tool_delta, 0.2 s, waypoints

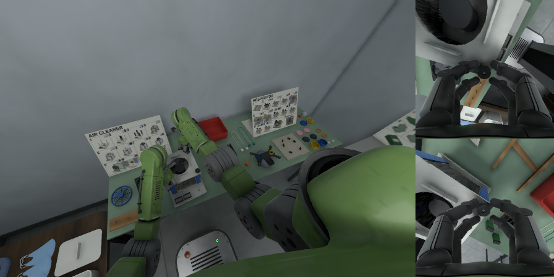R -120 714 490, 0 100 0, 49 0 87, 18, tips 19 -17 146, 18 17 146, -18 17 146, -18 -17 146. L -199 714 276, 0 100 0, 68 0 -73, 17, tips 19 16 147, 18 -17 146, -18 -17 146, -18 17 146. Base. Head -21 52. Camera 888, 0 79 62, 100 0 0

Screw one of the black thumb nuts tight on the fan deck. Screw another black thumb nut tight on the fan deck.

R499500500500500531491t500505500i500496500m500496500r500504500 L500500500500500532491t500495500i500504500m500503500r500497500 B500500500 E500500
